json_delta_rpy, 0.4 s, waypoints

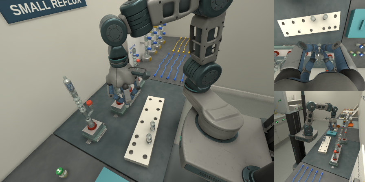R 419 100 252, 0 1 -100, 70 71 0, 19, tips 0 -19 157, 20 0 157, 0 19 157, -19 0 157. Base. Camera 193 390 604, 38 -65 -66, -89 -45 -7

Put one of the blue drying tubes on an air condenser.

{"arm": {"position": {"x": 94.6, "y": -76.9, "z": 96.8}, "rotation": {"roll": -0.4, "pitch": -0.1, "yaw": 0.0}, "grip": 0.03, "thumb": {"thumb_x": 0.0, "thumb_y": 9.0, "thumb_z": -4.2}, "index": {"index_x": -13.8, "index_y": 0.0, "index_z": -7.0}, "middle": {"middle_x": 0.0, "middle_y": -15.9, "middle_z": -7.5}, "ring": {"ring_x": 14.9, "ring_y": 0.0, "ring_z": -7.5}}}
